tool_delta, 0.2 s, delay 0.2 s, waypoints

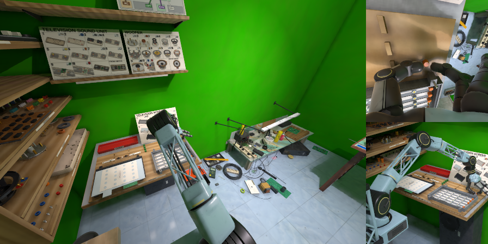R -34 814 930, 25 96 11, 88 -28 39, 15, tips 0 -20 158, 30 124 157, 0 18 161, -30 125 157. Base. Camera 838, 0 54 84, 100 0 0

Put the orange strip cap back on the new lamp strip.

R500500499501500501485t500505500i500500501m500491499r500499500 B500500500
